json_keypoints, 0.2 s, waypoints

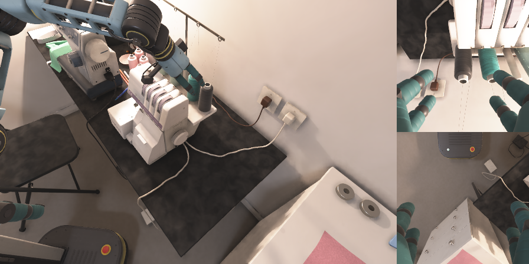R 347 27 487, 0 0 -100, 0 100 0, 112, tips 19 -66 131, 19 66 131, -19 66 131, -19 -66 131. L 495 518 334, 39 34 -86, -67 74 -1, 71, tips 19 44 131, 19 -43 131, -19 -44 132, -19 43 131. Camera 538 48 734, 1 58 -82, 99 8 7
{"right": {"points": [347.0, 27.3, 607.4, 346.6, -38.7, 487.5, 346.5, 93.0, 487.3], "thumb": [18.6, -65.8, 131.2], "index": [18.6, 65.7, 131.2], "middle": [-18.6, 65.7, 131.2], "ring": [-18.6, -65.7, 131.2]}, "left": {"points": [448.4, 476.8, 436.4, 464.4, 551.7, 333.3, 525.4, 483.8, 333.9], "thumb": [18.7, 44.1, 131.3], "index": [18.6, -43.3, 131.4], "middle": [-18.6, -43.6, 131.6], "ring": [-18.6, 43.4, 131.4]}}

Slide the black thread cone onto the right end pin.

{"right": {"points": [347.0, 27.5, 607.4, 346.8, -38.5, 487.4, 346.7, 93.2, 487.3]}, "left": {"points": [427.8, 458.5, 455.8, 439.9, 536.1, 352.3, 506.5, 462.3, 352.6], "thumb": [18.7, 47.9, 131.1], "index": [18.6, -48.0, 131.4], "middle": [-18.6, -48.4, 131.6], "ring": [-18.6, 48.1, 131.2]}}
